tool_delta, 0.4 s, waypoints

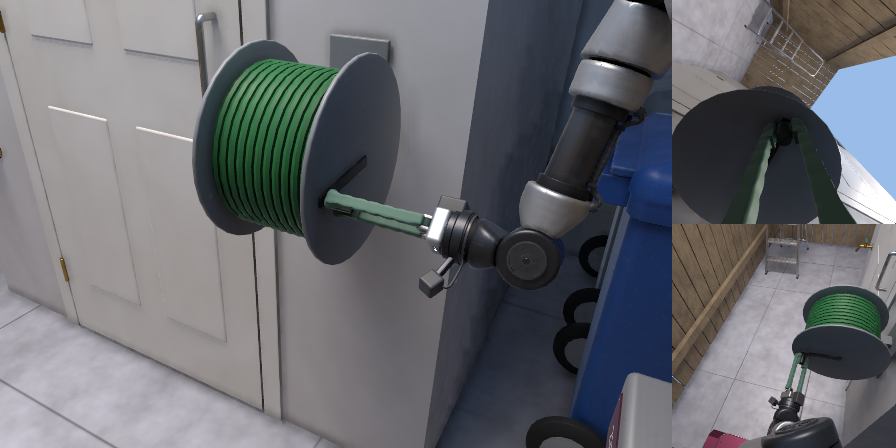R 15 336 680, -88 0 48, -34 -71 -62, 21. Camera 1253, 1 47 88, 100 -2 0

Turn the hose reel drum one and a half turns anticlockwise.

R527418499500500445495
